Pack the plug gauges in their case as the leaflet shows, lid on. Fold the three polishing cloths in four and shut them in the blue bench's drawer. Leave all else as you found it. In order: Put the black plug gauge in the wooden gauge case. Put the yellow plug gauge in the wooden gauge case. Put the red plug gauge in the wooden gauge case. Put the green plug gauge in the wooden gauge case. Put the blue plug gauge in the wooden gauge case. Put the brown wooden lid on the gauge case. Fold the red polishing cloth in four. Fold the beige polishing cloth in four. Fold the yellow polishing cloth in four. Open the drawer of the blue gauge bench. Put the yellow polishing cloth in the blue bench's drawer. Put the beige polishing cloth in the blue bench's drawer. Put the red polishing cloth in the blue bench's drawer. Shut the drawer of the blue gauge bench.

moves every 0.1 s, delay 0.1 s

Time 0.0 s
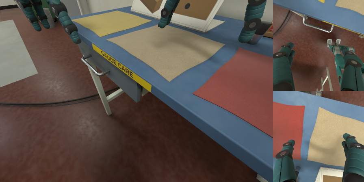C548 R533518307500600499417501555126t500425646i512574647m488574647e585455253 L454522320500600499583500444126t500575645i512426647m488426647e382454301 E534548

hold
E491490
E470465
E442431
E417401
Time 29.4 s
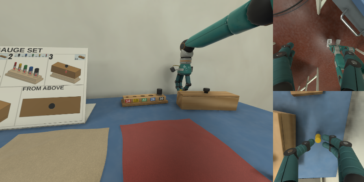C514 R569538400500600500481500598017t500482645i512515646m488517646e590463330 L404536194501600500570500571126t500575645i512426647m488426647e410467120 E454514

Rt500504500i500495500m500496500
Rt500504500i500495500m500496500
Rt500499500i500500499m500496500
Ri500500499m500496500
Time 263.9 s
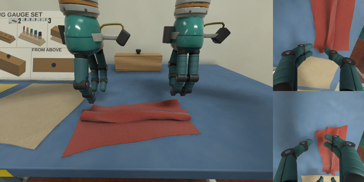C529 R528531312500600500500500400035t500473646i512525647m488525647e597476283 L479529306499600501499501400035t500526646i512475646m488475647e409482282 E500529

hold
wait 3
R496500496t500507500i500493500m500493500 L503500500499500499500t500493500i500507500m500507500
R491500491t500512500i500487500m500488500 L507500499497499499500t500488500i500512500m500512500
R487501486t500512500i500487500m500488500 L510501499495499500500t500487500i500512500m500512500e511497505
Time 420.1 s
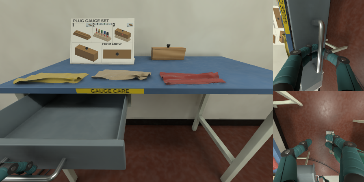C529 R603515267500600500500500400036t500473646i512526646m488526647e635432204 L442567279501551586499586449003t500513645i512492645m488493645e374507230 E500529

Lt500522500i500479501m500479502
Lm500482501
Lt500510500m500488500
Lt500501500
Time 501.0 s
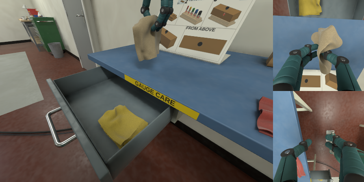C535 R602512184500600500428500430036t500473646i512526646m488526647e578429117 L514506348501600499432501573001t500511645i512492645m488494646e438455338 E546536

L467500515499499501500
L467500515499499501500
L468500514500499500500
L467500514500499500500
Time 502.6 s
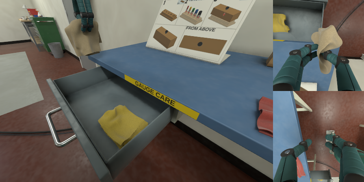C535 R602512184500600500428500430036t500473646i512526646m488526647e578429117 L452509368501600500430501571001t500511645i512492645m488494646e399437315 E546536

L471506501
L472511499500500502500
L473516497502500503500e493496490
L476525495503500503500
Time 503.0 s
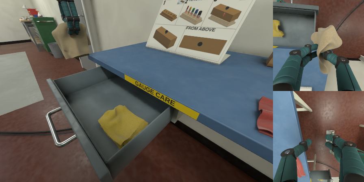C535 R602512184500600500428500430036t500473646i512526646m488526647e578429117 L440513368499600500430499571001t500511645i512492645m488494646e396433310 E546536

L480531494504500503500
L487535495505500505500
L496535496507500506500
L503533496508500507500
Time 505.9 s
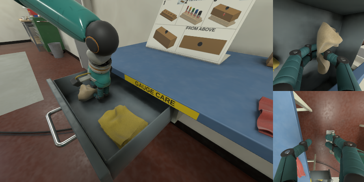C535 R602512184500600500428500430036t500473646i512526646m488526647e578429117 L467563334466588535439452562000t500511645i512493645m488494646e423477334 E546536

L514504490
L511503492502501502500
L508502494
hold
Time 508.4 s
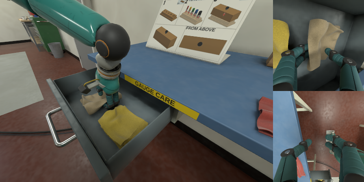C535 R602512184500600500428500430036t500473646i512526646m488526647e578429117 L474565328472591529436459565034t500526645i512475647m488475646e426480335 E546536

L503500497494500495500
L503500497495500494500
L503500496495500494500
L503500497494500495500
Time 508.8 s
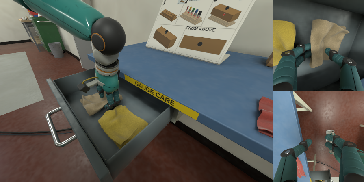C535 R602512184500600500428500430036t500473646i512526646m488526647e578429117 L475565326479595522433470568034t500526645i512475647m488475646e422477334 E546536

L503500496494500495500
L503499496495500495500
L503498496494500495500
L504496496494500495500
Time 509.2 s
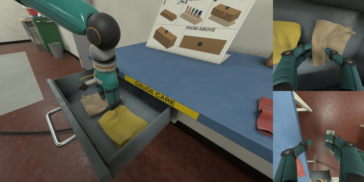C535 R602512184500600500428500430036t500473646i512526646m488526647e578429117 L477564324487598514431481570034t500526645i512475647m488475646e419474333 E546536

L504495496495500495500
L503495497496500496500
L502496497497500497500
L502498498498500498500
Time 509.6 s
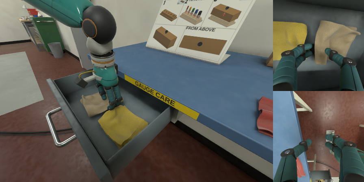C535 R602512184500600500428500430036t500473646i512526646m488526647e578429117 L479562323493600507430490571034t500526645i512475647m488475646e417471332 E546536

hold
hold
L500500500
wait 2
L500494500499500499500t500504500i500496500m500496500
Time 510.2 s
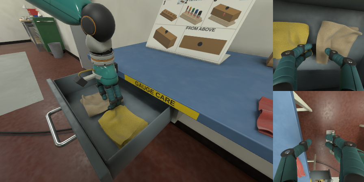C535 R602512184500600500428500430036t500473646i512526646m488526647e578429117 L479562322495600506430492571034t500526645i512475647m488475646e416471332 E546536

L500486500498500499500
L500478500498500498500i500497500m500497500
L500473501497500498500
L501468501497500498500
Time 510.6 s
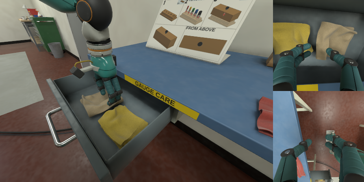C535 R602512184500600500428500430036t500473646i512526646m488526647e578429117 L479553322498600503430496572041t500530645i512471647m488471647e413464331 E546536

L502466500497500498500
L505467500498500498500
L507471500498500499500
L506478500
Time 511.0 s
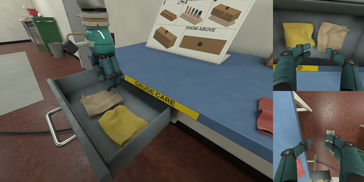C535 R602512184500600500428500430036t500473646i512526646m488526647e578429117 L481539322500600500430501572042t500530645i512471647m488471647e411455329 E546536

L505484500499500499500
L503492500
hold
hold
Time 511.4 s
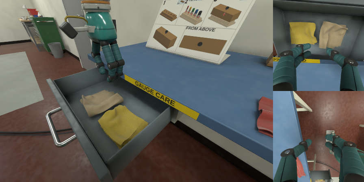C535 R602512184500600500428500430036t500473646i512526646m488526647e578429117 L483534322501600499430502572042t500530645i512471647m488471647e411453329 E546536

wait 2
L507494499
L515488499
L525481498
L532476497501499501500
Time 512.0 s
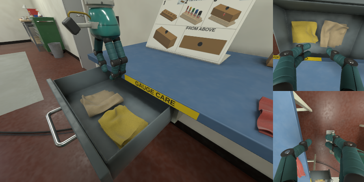C535 R602512184500600500428500430036t500473646i512526646m488526647e578429117 L487531322501600499430502572042t500530645i512471647m488471647e415456331 E546536

L538476493e538510516
L542479490e545509515
L543485486
L543491482
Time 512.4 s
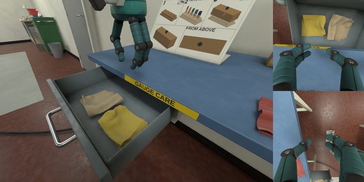C535 R602512184500600500428500430036t500473646i512526646m488526647e578429117 L504521318500600499430501571042t500530645i512471647m488471647e434461338 E546536

L544493480501500500500
L546494480
L547495479
L547495477500500499500
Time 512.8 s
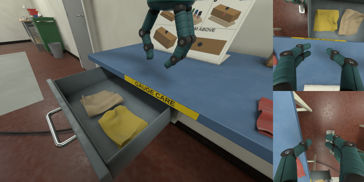C535 R602512184500600500428500430036t500473646i512526646m488526647e578429117 L523518309500600499430501571042t500530645i512471647m488471647e458466339 E546536

L547496477
L547497476501500499500e552499487
L547498476
L547498476
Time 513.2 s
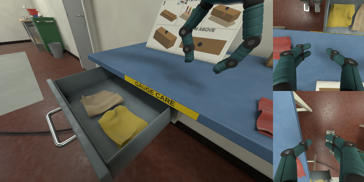C535 R602512184500600500428500430036t500473646i512526646m488526647e578429117 L544516298500600499430501571042t500530645i512471647m488471647e481466333 E546536

L546498476
L544499475
L543500473
L542500471
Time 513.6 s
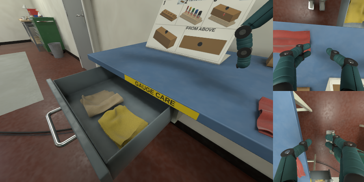C535 R602512184500600500428500430036t500473646i512526646m488526647e578429117 L563516287499600499430501571042t500530645i512471647m488471647e500466322 E546536

L541500468
L539500467
L535500468501500499500e530493464
L530499472
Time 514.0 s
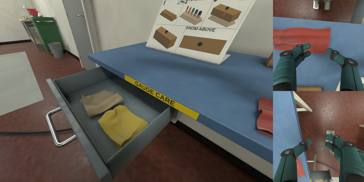C535 R602512184500600500428500430036t500473646i512526646m488526647e578429117 L581516273499600498430501571042t500530645i512471647m488471647e516464306 E546536

L523499478
L517499484
L509500492
L503500497
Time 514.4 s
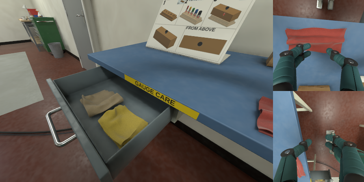C535 R602512184500600500428500430036t500473646i512526646m488526647e578429117 L590516264499600499430500571042t500530645i512471647m488471647e522463296 E546536

L500500500500500499500
hold
hold
hold
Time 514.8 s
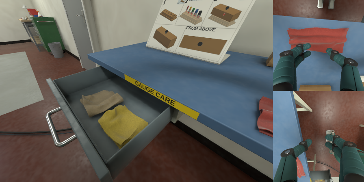C535 R602512184500600500428500430036t500473646i512526646m488526647e578429117 L590516264500600499430501571042t500530645i512471647m488471647e522463296 E546536

L500503500
L500506500
L500510500
L500513500
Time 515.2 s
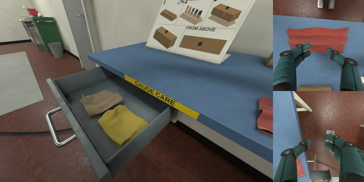C535 R602512184500600500428500430036t500473646i512526646m488526647e578429117 L590518264500600499430501571042t500530645i512471647m488471647e522464296 E546536

L499515500
L499517500500499499500
L500517500
L500517500
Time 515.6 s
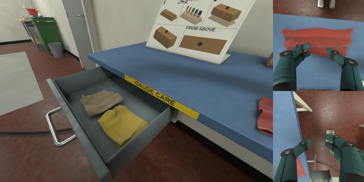C535 R602512184500600500428500430036t500473646i512526646m488526647e578429117 L590525264501600499429501571042t500530645i512471647m488471647e521469297 E546536

L500517500
L500517500
L500516500
L500514500
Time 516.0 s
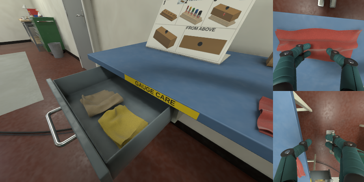C535 R602512184500600500428500430036t500473646i512526646m488526647e578429117 L590533264501600499429501570042t500530645i512471647m488471647e521473296 E546536

L500510500
L500508500
hold
hold
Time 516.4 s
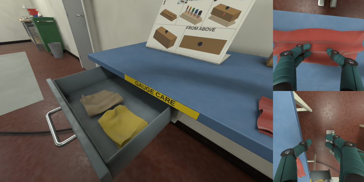C535 R602512184500600500428500430036t500473646i512526646m488526647e578429117 L590536264501600499429501570042t500530645i512471647m488471647e521475296 E546536

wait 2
L500501500
L500502500
L500503500
L500504500
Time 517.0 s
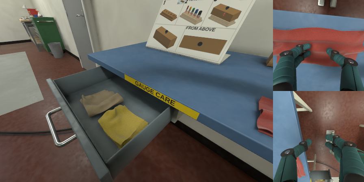C535 R602512184500600500428500430036t500473646i512526646m488526647e578429117 L590536264501600499429501570042t500530645i512471647m488471647e521475296 E546536

L500504500
L499504500
hold
hold
